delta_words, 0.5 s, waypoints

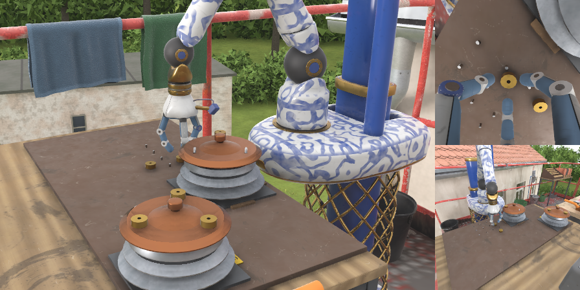R -93 511 1296, 0 100 -1, -73 0 -69, 43, tips 0 -30 147, 25 15 146, -26 15 146. Base. Camera 1361, 0 36 93, 100 0 0

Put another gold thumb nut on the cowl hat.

R down 21 near 3 tipaway 0 close 12t500505500i495497500m506497500 B500500500
